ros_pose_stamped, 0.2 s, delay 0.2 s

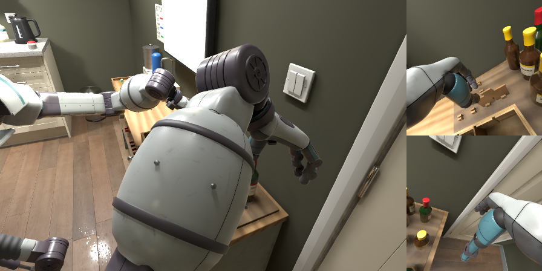R 852 -172 1069, 0 0 -100, 100 0 0, 119, tips 21 -13 152, 30 130 154, 6 130 155. L 759 270 907, 7 1 -100, -96 -27 -7, 15, tips 21 -40 153, 29 -75 154, 5 -76 155. Base. Camera 636 -504 1397, 16 83 -54, 99 -17 4
right_pose: {position: {x: 0.8524, y: -0.1722, z: 1.0686}, orientation: {x: 0.707, y: 0.707, z: 0.000, w: 0.001}}
right_gripper: {position: 0.1190}
right_thumb: {thumb_x: 0.0213, thumb_y: -0.0135, thumb_z: 0.1519}
right_index: {index_x: 0.0300, index_y: 0.1296, index_z: 0.1536}
right_middle: {middle_x: 0.0057, middle_y: 0.1302, middle_z: 0.1545}
left_pose: {position: {x: 0.7587, y: 0.2698, z: 0.9068}, orientation: {x: -0.795, y: 0.605, z: -0.025, w: 0.027}}
left_gripper: {position: 0.0153}
left_thumb: {thumb_x: 0.0211, thumb_y: -0.0398, thumb_z: 0.1531}
left_index: {index_x: 0.0294, index_y: -0.0752, index_z: 0.1541}
left_middle: {middle_x: 0.0055, middle_y: -0.0758, middle_z: 0.1545}
base: {forward: 0.0000, left: 0.0000, turn_left: 0.000}

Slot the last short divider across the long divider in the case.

right_pose: {position: {x: 0.8520, y: -0.1720, z: 1.0689}, orientation: {x: 0.707, y: 0.707, z: 0.001, w: 0.001}}
left_pose: {position: {x: 0.7598, y: 0.2693, z: 0.8979}, orientation: {x: -0.797, y: 0.602, z: -0.024, w: 0.031}}
left_gripper: {position: 0.0155}
left_thumb: {thumb_x: 0.0211, thumb_y: -0.0391, thumb_z: 0.1531}
left_index: {index_x: 0.0293, index_y: -0.0752, index_z: 0.1541}
left_middle: {middle_x: 0.0055, middle_y: -0.0759, middle_z: 0.1545}
base: {forward: 0.0001, left: 0.0000, turn_left: 0.000}
